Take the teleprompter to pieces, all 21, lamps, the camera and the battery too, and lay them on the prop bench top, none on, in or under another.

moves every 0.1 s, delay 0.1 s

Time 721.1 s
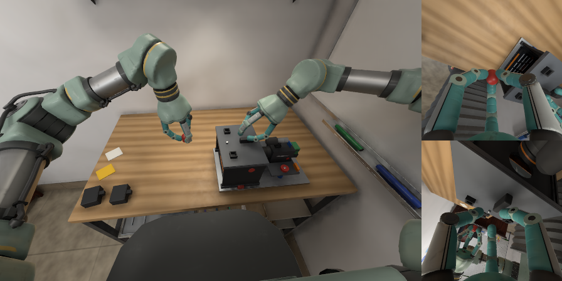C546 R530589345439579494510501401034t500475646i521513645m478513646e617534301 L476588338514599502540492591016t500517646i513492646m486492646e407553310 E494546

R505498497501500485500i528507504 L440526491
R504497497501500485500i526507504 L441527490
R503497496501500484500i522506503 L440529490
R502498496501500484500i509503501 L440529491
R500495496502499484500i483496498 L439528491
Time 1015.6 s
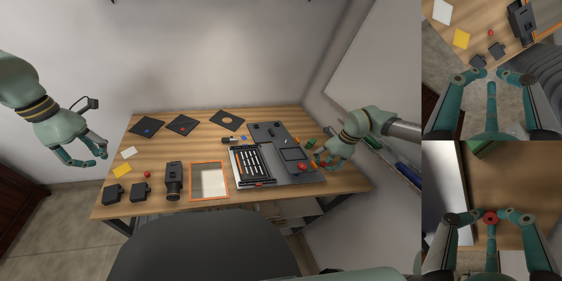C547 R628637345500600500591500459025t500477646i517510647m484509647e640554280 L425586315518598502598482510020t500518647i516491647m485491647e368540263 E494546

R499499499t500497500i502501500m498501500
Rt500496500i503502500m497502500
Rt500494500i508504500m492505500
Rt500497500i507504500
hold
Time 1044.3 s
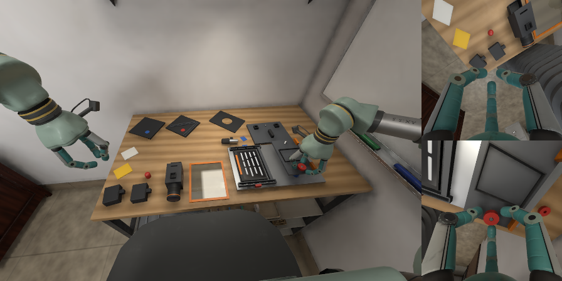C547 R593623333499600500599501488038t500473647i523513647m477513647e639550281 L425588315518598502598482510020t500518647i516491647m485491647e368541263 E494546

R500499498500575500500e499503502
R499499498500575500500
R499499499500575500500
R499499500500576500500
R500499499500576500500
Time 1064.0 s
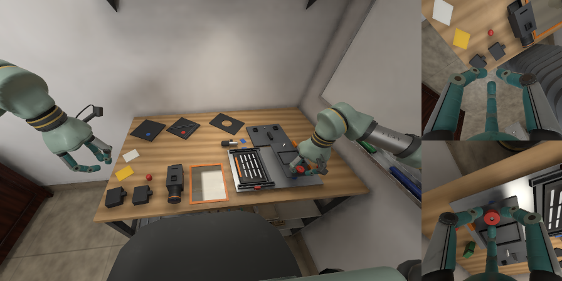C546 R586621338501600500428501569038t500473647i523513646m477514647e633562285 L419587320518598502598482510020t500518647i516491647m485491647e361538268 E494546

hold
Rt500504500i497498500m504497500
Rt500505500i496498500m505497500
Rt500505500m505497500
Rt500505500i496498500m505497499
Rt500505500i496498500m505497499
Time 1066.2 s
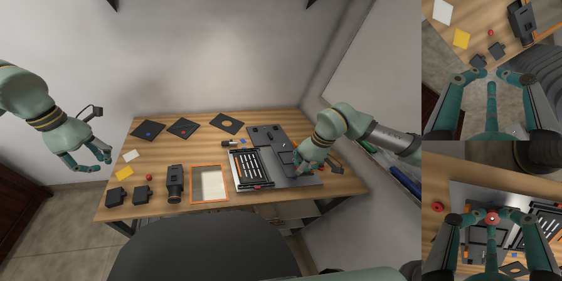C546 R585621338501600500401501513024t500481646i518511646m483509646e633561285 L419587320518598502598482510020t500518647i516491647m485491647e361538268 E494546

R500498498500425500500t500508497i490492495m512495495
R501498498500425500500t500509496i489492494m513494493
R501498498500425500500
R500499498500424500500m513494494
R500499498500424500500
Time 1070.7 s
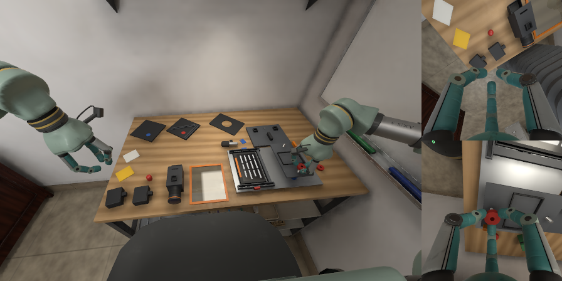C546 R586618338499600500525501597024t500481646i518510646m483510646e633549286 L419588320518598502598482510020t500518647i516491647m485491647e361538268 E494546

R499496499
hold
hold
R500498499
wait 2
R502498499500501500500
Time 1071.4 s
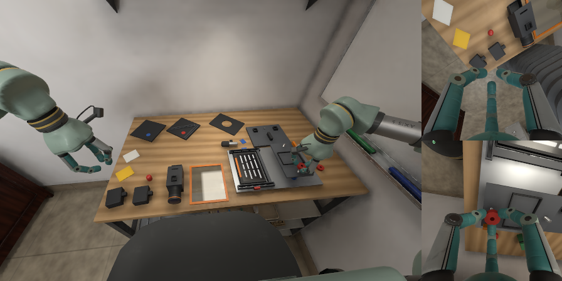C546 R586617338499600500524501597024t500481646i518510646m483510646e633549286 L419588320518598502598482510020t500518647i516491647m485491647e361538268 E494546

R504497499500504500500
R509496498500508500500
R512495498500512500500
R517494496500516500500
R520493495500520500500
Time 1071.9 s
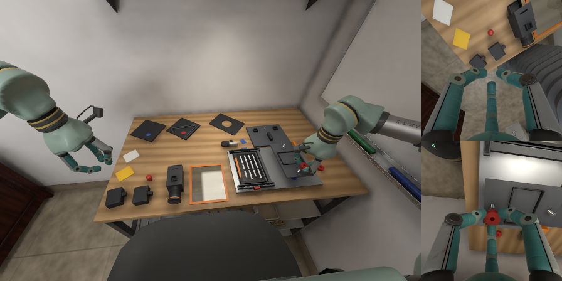C546 R589616338499600500533501595024t500481646i518510646m483510646e634549284 L419588320518598502598482510020t500518647i516491647m485491647e361538268 E494546

R524493495500522500500
R526495496500523500500
R527498496500523499500
R527501495500524499500
R527502495500524499500
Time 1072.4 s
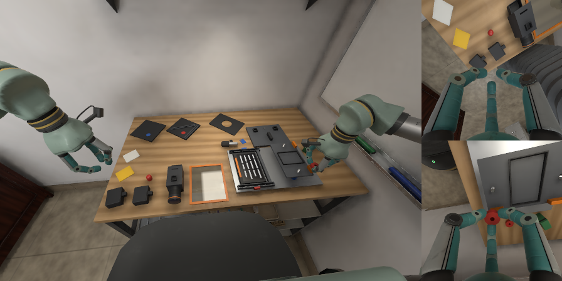C546 R598614337499600500558501581024t500481646i518510646m483510646e637549278 L419588320518598502598482510020t500518647i516491647m485491647e361538268 E494546

R528503494500524500500
R527503493500524500500
R527504492500524500500
R527504493500523500500i490494495
R527504493501523500500
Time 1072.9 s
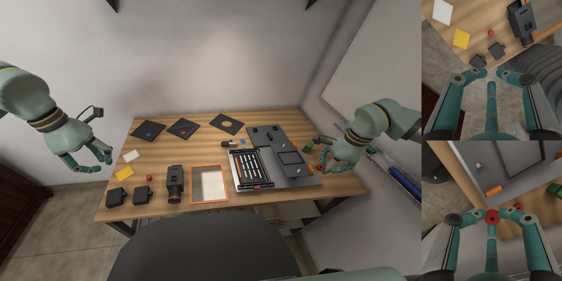C546 R609616334499600500581501558024t500481646i518510646m483510646e639550272 L419588320518598502598482510020t500518647i516491647m485491647e361538268 E494546

R527504494501523500500
R526505494500523500500
R524507494500522500500
R521510495500520500500
R516516496500517499500
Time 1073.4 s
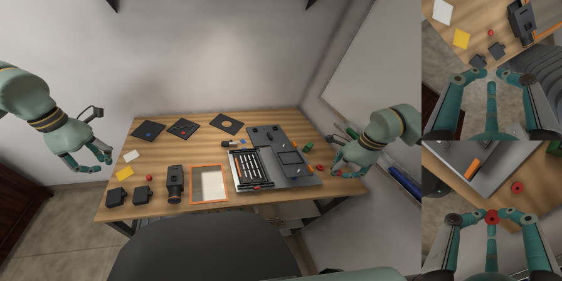C546 R619619332499600500595501531024t500481646i518510646m483510646e641550266 L419588320518598502598482510020t500518647i516491647m485491647e361538268 E494546

R512522496500514499500
R507527497500510500500
R503530497500508500500
R501530498501506500500
R499528499501505500500
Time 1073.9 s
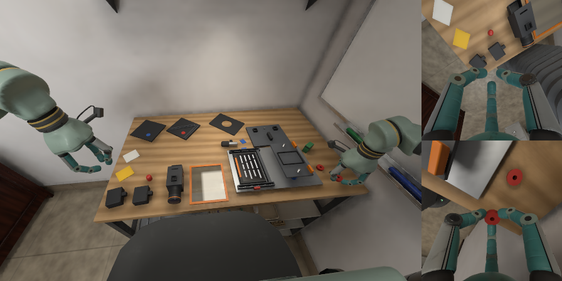C546 R623628331499600500599501515024t500481646i518510646m483510646e641551265 L419588320518598502598482510020t500518647i516491647m485491647e361538268 E494546

R499521499
R499514499500502500500
hold
R500503499
hold
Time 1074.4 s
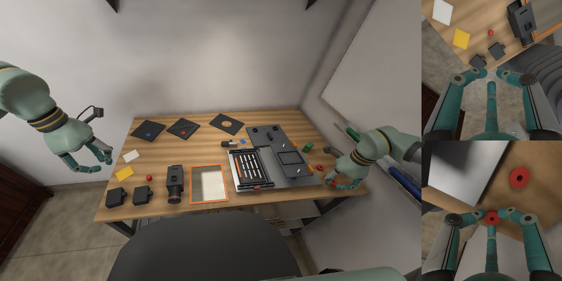C546 R623636331499600500599501511024t500481646i518510646m483510646e641553267 L419588320518598502598482510020t500518647i516491647m485491647e361538268 E494546

hold
R499499499
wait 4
R499499499
R499500499
R499501499
R500502499
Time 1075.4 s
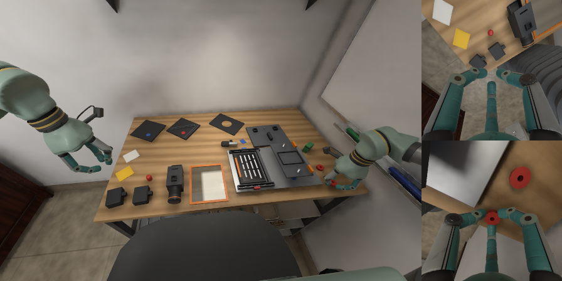C546 R623636331499600500599501511024t500481646i518510646m483510646e641553267 L419588320518598502598482510020t500518647i516491647m485491647e361538268 E494546

R500502499
R500502499
hold
R499501500
R499501500
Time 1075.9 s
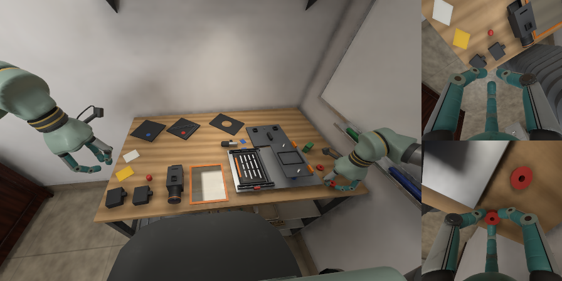C546 R623638331499600500599501511024t500481646i518510646m483510646e640553268 L419588320518598502598482510020t500518647i516491647m485491647e361538268 E494546

R499502500
R499502499
R499502499
R500498499t501508497i488494495m511496496
R500498499
hold
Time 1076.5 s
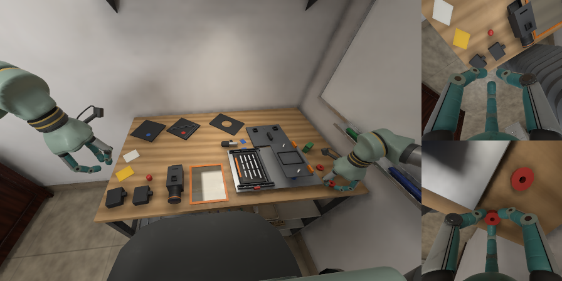C546 R623643327499600500600501509023t500481646i518511646m484510646e640559263 L419593318518598502598482509020t500518647i516491647m485491647e360543266 E494546

Ri488493494m511495495
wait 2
Rt500504498i493496497m506497497
Rt500501500i499499500m501499500
Rt500499500i501501500m499501500
R500499499t500498500i502501500m498501500
Rt500497500i503502500m497502500
Rt500497500m497502500
Rt500497500m497502500
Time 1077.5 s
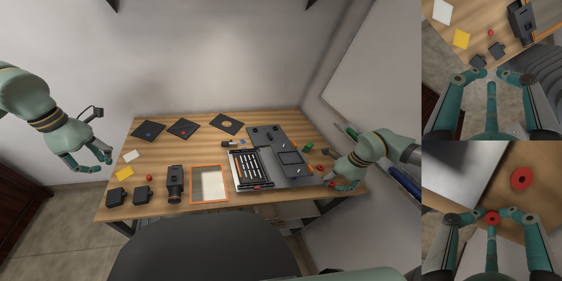C546 R623638332499600500599501511030t500478647i521512646m481511647e640554268 L419588320518598502598482510020t500518647i516491647m485491647e361538268 E494546

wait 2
Ri499500500
R500498499
hold
R500498498
hold
Ri501500500
Rt500499500
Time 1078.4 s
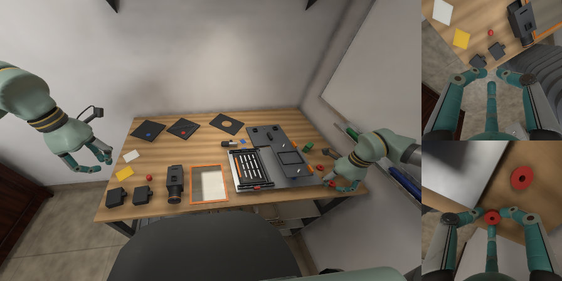C546 R623638331499600500599501511034t500475646i521513647m478513647e640554268 L419588320518598502598482510020t500518647i516491647m485491647e361538268 E494546

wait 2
R500496499
R499492500
R499485500
R498479501
R496471502
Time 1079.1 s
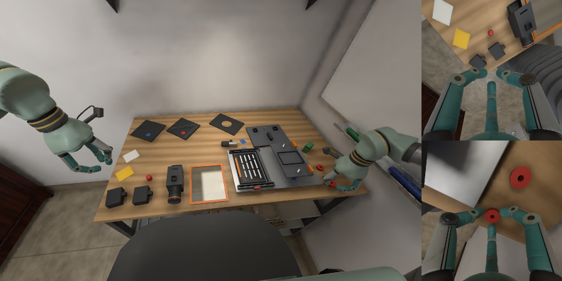C546 R623636331499600500599501511035t500474646i522513647m478513647e640553267 L419588320518598502598482510020t500518647i516491647m485491647e361538268 E494546

R493465503
R487458506
R481455509
R473459516
R467466522
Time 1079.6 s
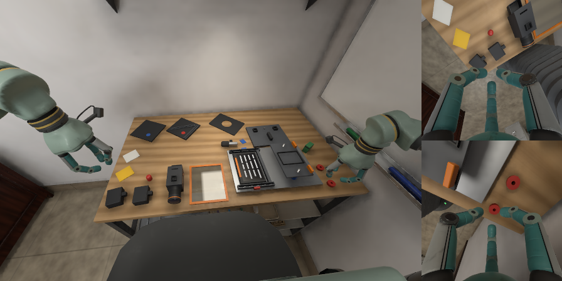C546 R619622334499600500599501511035t500474646i522513647m478513647e641551267 L419588320518598502598482510020t500518647i516491647m485491647e361538268 E494546

R460474528
R456480531
R453485532
R453489532
R455491531
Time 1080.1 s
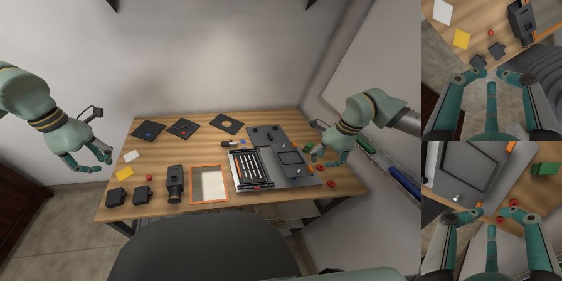C546 R603613345499600500599501511035t500474646i522513647m478513647e636551280 L419588320518598502598482510020t500518647i516491647m485491647e361538268 E494546

R460493528
R468494522
R477495514
R487496507
R494497503
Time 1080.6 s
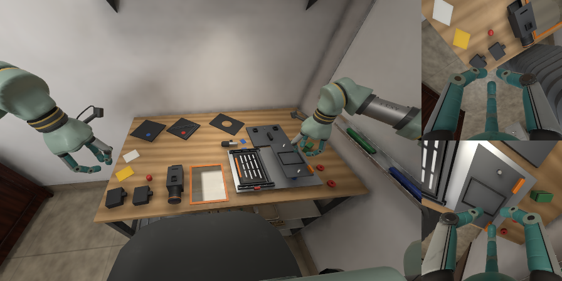C546 R590611354499600500599501511035t500474646i522513647m478513647e628551294 L419588320518598502598482510020t500518647i516491647m485491647e361538268 E494546

hold
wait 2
Rm499500500
Rt500487503i511506503m488506503
Rt500458503i536521503m464521503
Rt500433490i559534491m441534491
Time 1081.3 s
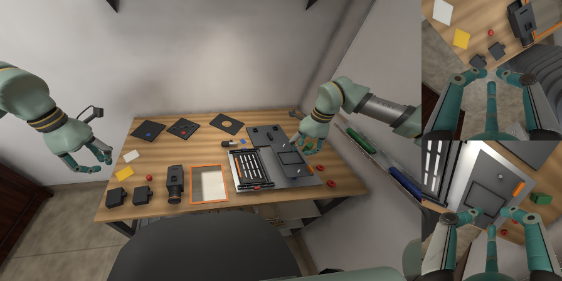C546 R589611355499600500599501511041t500471647i524514647m476514648e627550296 L419588320518598502598482510020t500518647i516491647m485491647e361538268 E494546

Rt500436479i560534479m441534479
Rt500459479i540523478m460523478
Rt500481487
hold
Rt500494494
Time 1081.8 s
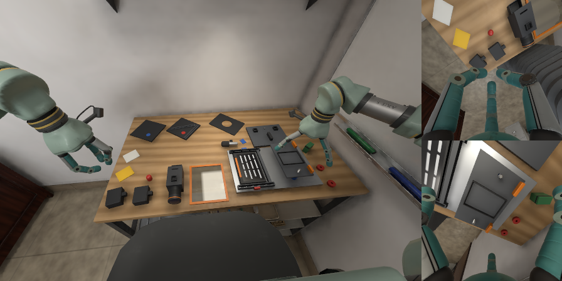C546 R589611355499600500599501511142t500397633i593554631m407554631e627551296 L419588320518598502598482510020t500518647i516491647m485491647e361538268 E494546

hold
Rt500505503i496498503m504498503
R500501499t500512510i489493509m512493509
R500503499i489493508
R500505499t500505504i499500501m501499501
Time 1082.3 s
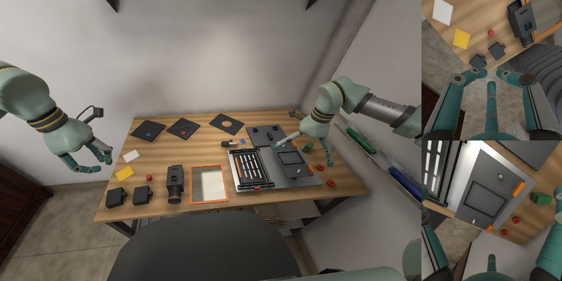C546 R589611355499600500599501511142t500396631i590552633m410552633e627551296 L419588320518598502598482510020t500518647i516491647m485491647e361538268 E494546

R500506499t500507504i494497503m506497503
R500506499t500504503i497498502m504498503
R500507499t500503501i493496504m507496504
R500507499t500505503i490494506m510494506
R500507499t500501501i499499501m501499501
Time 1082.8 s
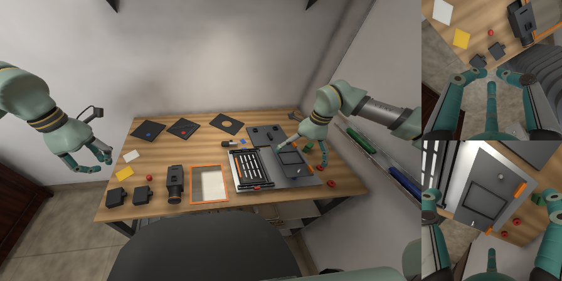C546 R589614355499600500599501511142t500406639i581547639m419547639e627552296 L419588320518598502598482510020t500518647i516491647m485491647e361538268 E494546

R500506499t500504502i496498502m504497502
R500507499t500498499i505503497m495503497
R500507498
R500507498
R500507499m498501499
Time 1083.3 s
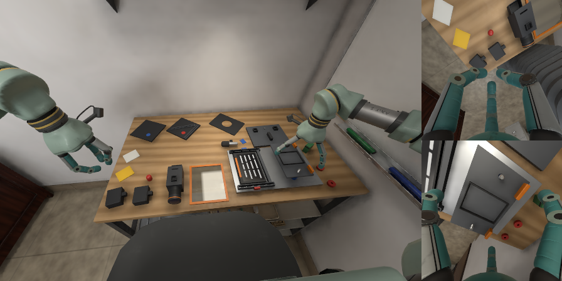C546 R589617355499600500599501511142t500407640i579546640m421546640e627553296 L419588320518598502598482510020t500518647i516491647m485491647e361538268 E494546

R500507499
R500507500
R500507500
R500507500
R500507499
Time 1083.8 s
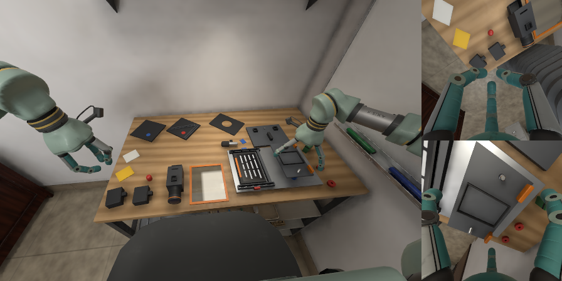C546 R589620355499600500599501511142t500406639i581547639m419547639e627554296 L419588320518598502598482510020t500518647i516491647m485491647e361538268 E494546

R500507499
R500507499
R500507499
R500506499
R500506499
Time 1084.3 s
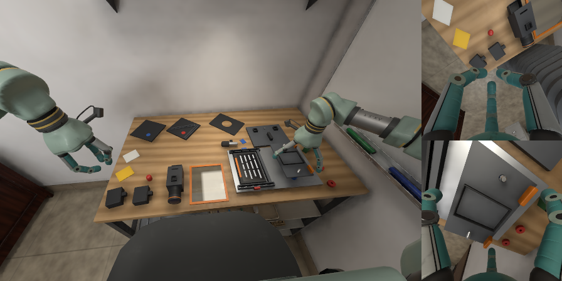C546 R590623355499600500599501511142t500406639i581547639m419547639e627556296 L419588320518598502598482510020t500518647i516491647m485491647e361538268 E494546

R500505499
R500505499
R500504499
hold
R500501499
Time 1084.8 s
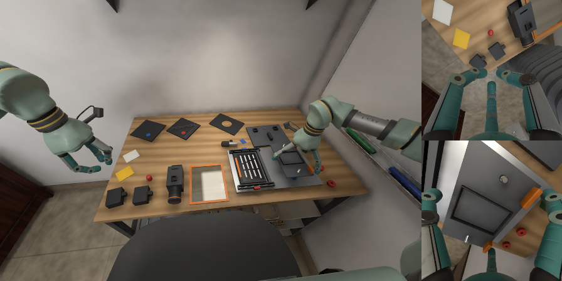C546 R590626355499600500599501511142t500406639i581547639m419547639e627557296 L419588320518598502598482510020t500518647i516491647m485491647e361538268 E494546

hold
hold
hold
Rt500504503i498499502m502499502
Rt500512508i491495507m510494507
Rt500512507i490494507m510494507
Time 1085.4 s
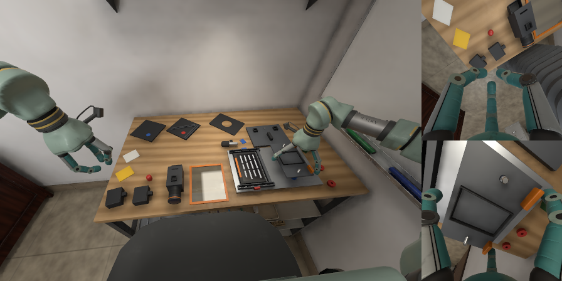C546 R590627355499600500599501511142t500407640i581547640m419547639e627557296 L419588320518598502598482510020t500518647i516491647m485491647e361538268 E494546

Rt500511504i489494505m511494505
Rt500508501i488493502m510494502
Rt500494497m506496501
Rt500496499i496496502m503497502
Rt500504502i495495504m507494504
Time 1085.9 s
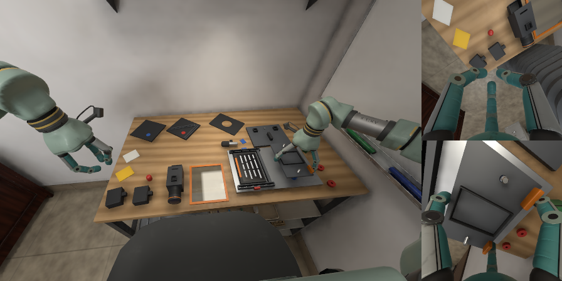C546 R590627355499600500599501511142t500416645i566540646m433540646e627557296 L419588320518598502598482510020t500518647i516491647m485491647e361538268 E494546

Rt500511504i485490505m516490505
Rt500513504i481488505m520488505
Rt500514505i482487503m518488503
Rt500518506i486486501m514486501
Ri489486500m510486500
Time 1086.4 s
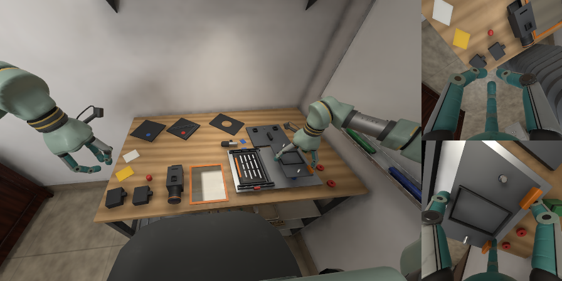C546 R590627356499600500599501510132t500416645i558538649m443538649e627557296 L419588320518598502598482510020t500518647i516491647m485491647e361538268 E494546

Rt500517505i491486501m508486500
Ri492485501m507486501
Rm507485502
Ri493484501m506484501
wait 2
Ri495484501m505484501
hold
R498498498
Ri496484501m503484501
R498497498
R498496498
R498495498
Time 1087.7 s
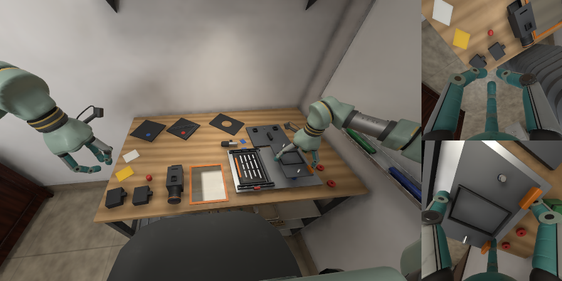C546 R590627355499600500599501510131t500415645i557536648m443536648e627557296 L419588320518598502598482510020t500518647i516491647m485491647e361538268 E494546

R498493499
R498492499
R498491499
R498492499
R499492498
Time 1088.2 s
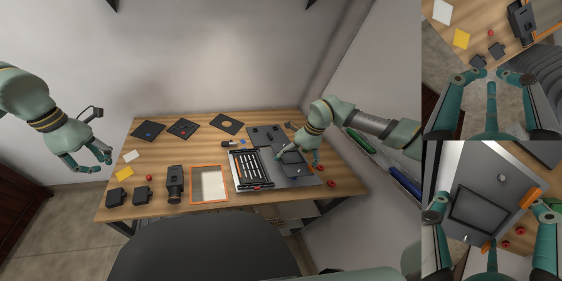C546 R590625355500600500599500510131t500415645i557536648m443536648e627557296 L419588320518598502598482510020t500518647i516491647m485491647e361538267 E494546

R499492498
R499491498
R498490498
R498491499
R498491499
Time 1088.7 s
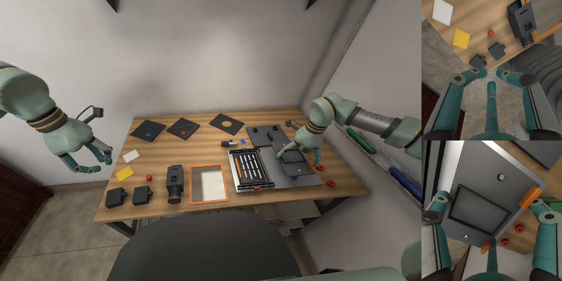C546 R590623355500600500599500510131t500415645i558536648m443535648e627556295 L419588320518598502598482510020t500518647i516491647m485491647e361538267 E494546

R498492500
R498492500
R498492500t501519506m502485501
R498491500
R497492499
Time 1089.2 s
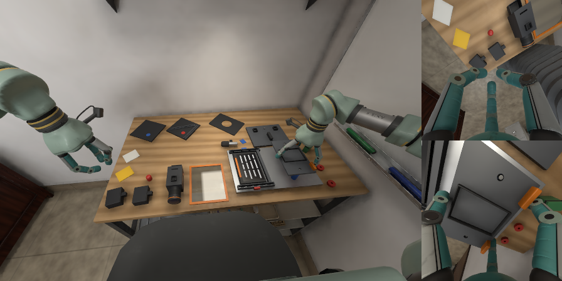C546 R590621355500600500599500511131t500414645i557536648m443535648e627555296 L419588320518598502598482510020t500518647i516491647m485491647e361538268 E494546

R497492499
hold
hold
hold
hold
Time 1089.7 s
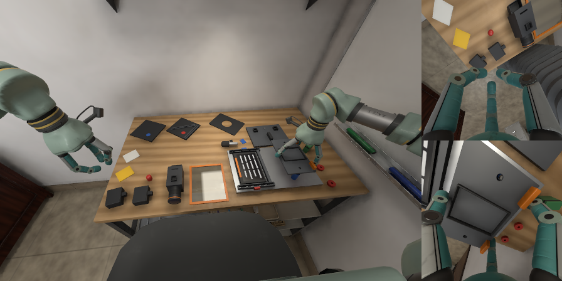C546 R590619355500600500599500511131t500414645i557535648m442534648e627554296 L419588320518598502598482510020t500518647i516491647m485491647e361538268 E494546

hold
R498497499501501500500t501521506i497485501
R494495499501502500500
R487493500500503500500
R480491502500505500500
R473489503500507500500
R469488504500510501500
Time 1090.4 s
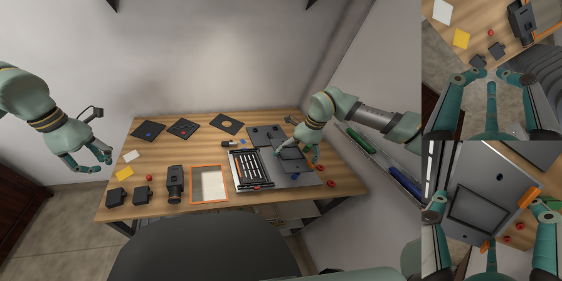C546 R587618356500600500600500508131t500413644i557534648m442534649e626554297 L419588320518598502598482510020t500518647i516491647m485491647e361538268 E494546

R466489505500512501500
R465491506500515501500
R464494505500517500500t501522507
R463495505500519500500
R462496505500521500500
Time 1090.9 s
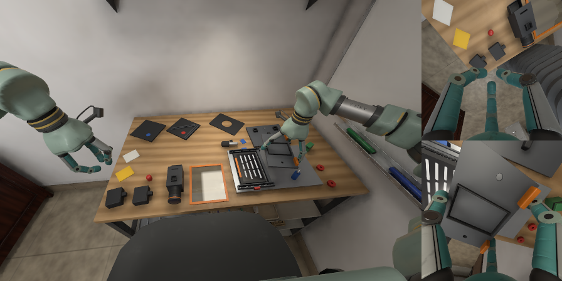C546 R574615358499600500600501491131t500413644i557534648m442534649e620554304 L419588320518598502598482510020t500518647i516491647m485491647e361538268 E494546

R462497506500521500500
R462498505500521501500
R462499505500521501500
R462499505501521501500
R463499505500521500500t501523507i497486501m503487500
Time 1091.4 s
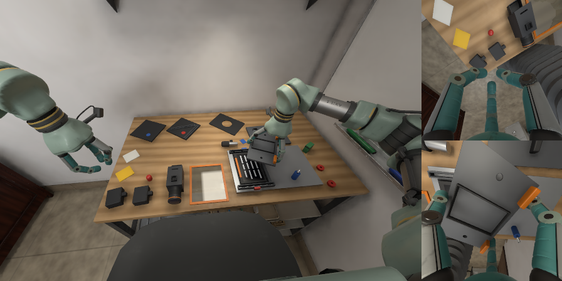C546 R560615360499600500593501464131t500413644i557534648m442534649e612556312 L419588320518598502598482510020t500518647i516491647m485491647e361538268 E494546

R463499505500521500500
R462499505500521500500
R462499505501521500500
R462499505500521500500
R463499505500521501500
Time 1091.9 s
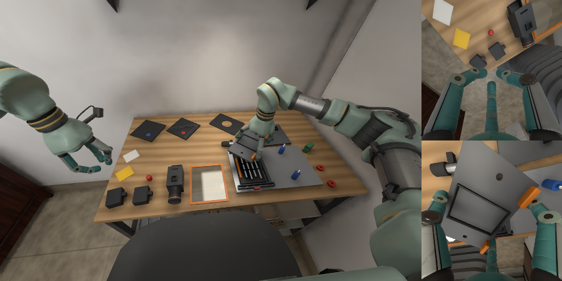C546 R545615363499600501579501439131t500413645i557534648m443534648e601559320 L419588320518598502598482510020t500518647i516491647m485491647e361538267 E494546

R463499506500521501500
R463499506501521501500
R463499507501521500500
R463499506501521500500
R463499506500521500500
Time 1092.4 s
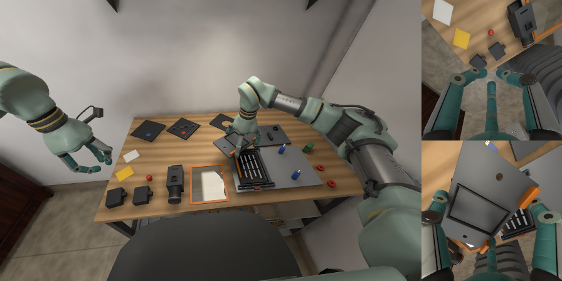C546 R530616365499600501559501419131t500413645i557534648m443533648e589561326 L419588320518598502598482510020t500518647i516491647m485491647e361538267 E494546

R463500506500521500500
R463501505500520501500
R463503505501518501500
R462504504501516501500
R460507504501514500500
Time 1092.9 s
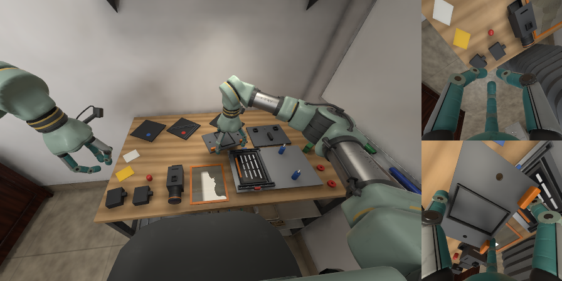C546 R516616368500600501534501406131t500413645i557534648m443533648e575563330 L419588320518598502598482510020t500518647i516491647m485491647e361538267 E494546

R458509504500512500500
R456511503500510500500
R457511503500508500500e453502503
R459512503501508500500
R462513503501507501500
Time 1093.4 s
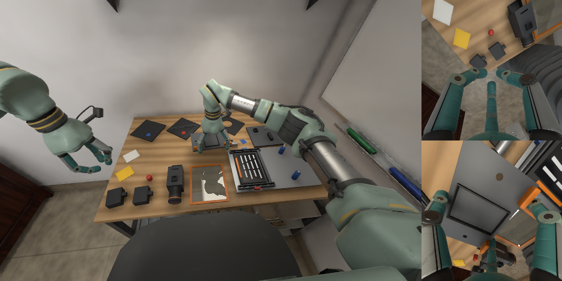C546 R499621370500600500519500402130t500413645i557534648m443533648e559566332 L419588320518598502598482510020t500518647i516491647m485491647e361538267 E494546

R469516502501506501500
R477518501501504501500
R487520501501503500500
R494520500
R499520499
